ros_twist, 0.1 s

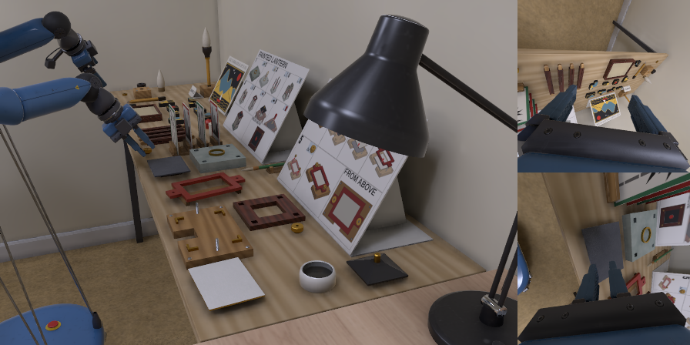R 440 42 79, 58 7 -81, 81 11 58, 22. L 313 363 237, 35 59 -73, -23 81 54, 94. Base. Camera 443 -1344 541, 21 90 -37, 97 -23 -3

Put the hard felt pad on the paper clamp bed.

right_twist: {linear: {x: 0.008, y: 0.010, z: -0.073}, angular: {x: 0.00, y: -0.03, z: -0.06}}
right_gripper: {position: 0.022}
left_twist: {linear: {x: 0.000, y: 0.000, z: 0.000}, angular: {x: 0.00, y: 0.00, z: 0.00}}
left_gripper: {position: 0.094}
cmd_vel: {linear: {x: 0.000, y: 0.000}, angular: {z: 0.00}}
